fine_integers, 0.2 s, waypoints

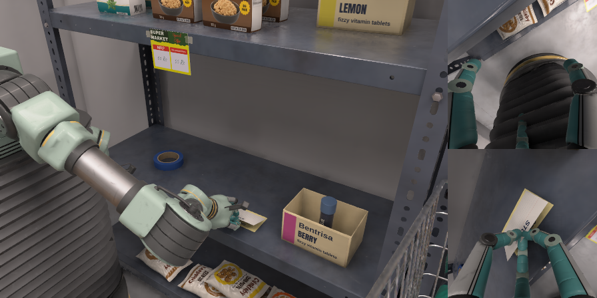R 464 -403 471, 74 -4 -67, -67 0 -74, 0, tips 0 -9 145, 6 4 145, -6 4 145. L 313 -16 442, 0 0 -100, 0 -100 0, 142, tips 0 82 147, 71 -41 147, -71 -41 147. Camera -273 -903 1207, 71 51 -49, 58 -82 -2
46364,-40335,47131,-17194,17496,-8031,0,0,-934,14512,617,396,14531,-591,388,14534,31268,-1567,44173,-31391,-9,38,14210,0,8202,14656,7111,-4104,14652,-7109,-4104,14653

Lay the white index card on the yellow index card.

46315,-40349,47262,-17211,17509,-8025,1685,0,-1734,14612,1377,838,14666,-1491,888,14634,31275,-1572,44172,-31401,-9,20,14210,0,8202,14656,7111,-4104,14652,-7109,-4104,14653
